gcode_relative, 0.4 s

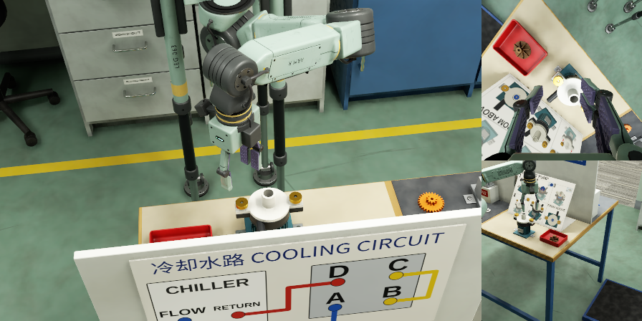R 684 -53 194, 0 1 -100, -67 74 0, 62. Camera 1504 -140 1115, -67 8 -73, 17 98 -5

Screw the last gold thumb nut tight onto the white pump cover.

G91 G1 X-19.9 Y1.0 Z39.4 A-0.2 B0.4 C-0.1 S119.3
